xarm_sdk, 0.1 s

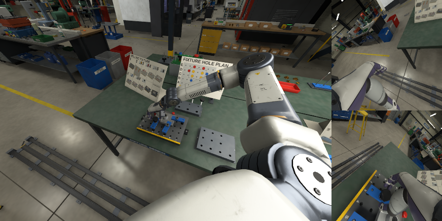R 541 -183 955, -1 -1 -100, 74 67 -1, 44, tips 15 17 124, 24 76 125, 7 77 126, -10 40 66, -21 39 59. L 412 464 1216, 0 0 -100, -100 0 0, 96, tips 15 12 123, 21 -106 124, 4 -106 125, -13 -107 122, -28 -104 102. Base. Head -28 47. Camera 121 -37 1496, 61 -32 -73, -47 -88 0
right.set_servo_cartesian([540.6, -183.4, 955.1, -179.4, -0.1, 132.3])
right.set_gripper_position(394)
right.move_thumb(15.0, 17.0, 124.3)
right.move_index(23.6, 76.3, 125.4)
right.move_middle(6.6, 76.5, 125.6)
right.move_ring(-10.2, 40.1, 65.8)
right.move_little(-21.2, 38.8, 59.3)
left.set_servo_cartesian([411.9, 464.0, 1215.8, -180.0, 0.0, -90.0])
left.set_gripper_position(850)
left.move_thumb(15.0, 12.0, 123.1)
left.move_index(21.1, -105.7, 124.2)
left.move_middle(4.0, -106.2, 125.3)
left.move_ring(-12.6, -106.9, 121.5)
left.move_little(-28.2, -104.4, 102.2)
base.move(0.0, 0.0, 0.0)
head.move(-27.8, 46.6)

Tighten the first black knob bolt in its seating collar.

right.set_servo_cartesian([543.1, -184.6, 955.9, -179.7, -0.2, 144.6])
right.move_thumb(15.0, 16.2, 124.2)
right.move_index(23.6, 76.5, 125.4)
right.move_middle(6.7, 76.5, 125.6)
right.move_ring(-9.9, 39.9, 65.5)
right.move_little(-20.9, 38.8, 59.7)
left.set_servo_cartesian([412.3, 464.0, 1216.2, -180.0, 0.0, -90.0])
base.move(0.1, 0.0, 0.0)
